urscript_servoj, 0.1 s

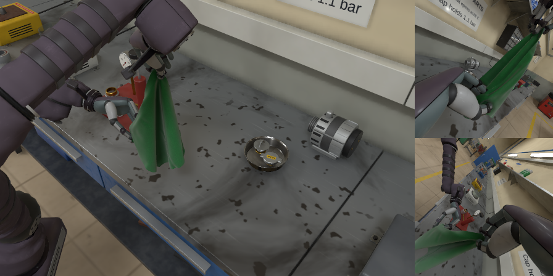R joints 12 -30 -21 85 16 81 -83, 269 -533 433, 37 -16 -92, 77 60 20, 0, tips 16 37 140, 21 48 142, 4 43 141, -13 43 136, -28 45 121. L joints -28 59 27 94 -110 -34 122, 309 -440 217, -80 -45 -39, -45 89 -10, 0, tips 15 -34 141, 22 -47 142, 4 -45 142, -13 -42 136, -28 -45 121. Torso joints 531. Camera -406 -609 856, 73 -4 -68, -5 -100 0
servoj([0.2165, -0.5231, -0.3599, 1.4805, 0.2769, 1.4178, -1.4475]) # right
rq_move(255) # right
set_thumb([0.016, 0.037, 0.140]) # right
set_index([0.021, 0.048, 0.142]) # right
set_middle([0.004, 0.043, 0.141]) # right
set_ring([-0.013, 0.043, 0.136]) # right
set_little([-0.028, 0.045, 0.121]) # right
servoj([-0.4949, 1.0365, 0.4714, 1.6361, -1.9183, -0.5997, 2.1250]) # left
rq_move(255) # left
set_thumb([0.015, -0.034, 0.141]) # left
set_index([0.022, -0.047, 0.142]) # left
set_middle([0.004, -0.045, 0.142]) # left
set_ring([-0.013, -0.042, 0.136]) # left
set_little([-0.028, -0.045, 0.121]) # left
set_torso([0.531])

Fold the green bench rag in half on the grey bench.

servoj([0.3245, -0.5841, -0.3043, 1.5632, 0.2631, 1.3215, -1.3322]) # right
set_thumb([0.016, 0.049, 0.136]) # right
set_index([0.020, 0.038, 0.138]) # right
set_middle([0.004, 0.040, 0.139]) # right
servoj([-0.4782, 0.9117, 0.4854, 1.7308, -1.9018, -0.4827, 2.0338]) # left
set_thumb([0.016, -0.046, 0.137]) # left
set_index([0.020, -0.041, 0.139]) # left
set_middle([0.005, -0.040, 0.140]) # left
set_ring([-0.013, -0.043, 0.136]) # left
